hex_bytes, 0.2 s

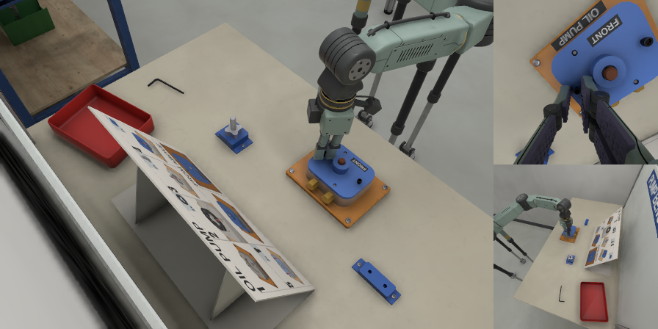R 158 690 521, 0 100 0, 5 0 -100, 13. Base. Camera 766, -1 82 57, 100 1 0

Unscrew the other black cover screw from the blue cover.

80C7F5802804801D8EE43800800800
